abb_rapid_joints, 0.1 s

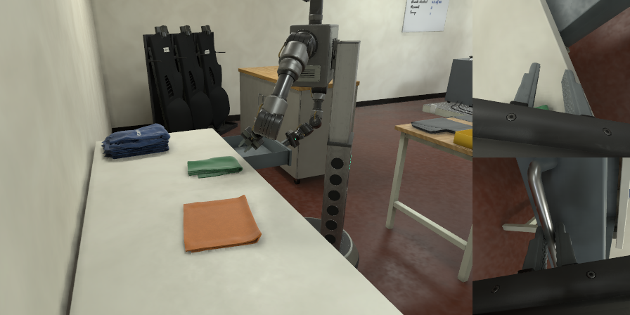R joints 1 45 -91 72 45 17 -44, 274 -286 712, 67 57 -46, 35 30 89, 12. L joints 10 48 -82 122 33 -47 -39, 356 184 858, 64 -31 -71, -74 0 -67, 30. Torso joints 881. Base. Camera -226 1724 1446, 35 -86 -36, -93 -37 -2
T_ROB_R: MoveAbsJ [1.3,45.3,-90.8,71.9,45.0,17.3,-44.0], vmax, fine, tool0;
T_ROB_R: g_MoveTo 11.8;
T_ROB_L: MoveAbsJ [10.4,47.7,-81.6,121.6,32.9,-46.5,-39.4], vmax, fine, tool0;
T_ROB_L: g_MoveTo 30.3;
Set_torso [881.2];
Set_base [0.0,0.0,0.0];

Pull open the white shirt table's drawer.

T_ROB_R: MoveAbsJ [0.4,45.7,-90.8,71.6,45.3,17.8,-43.8], vmax, fine, tool0;
T_ROB_R: g_MoveTo 7.9;
T_ROB_L: MoveAbsJ [10.4,47.6,-81.5,121.7,33.1,-46.6,-39.6], vmax, fine, tool0;
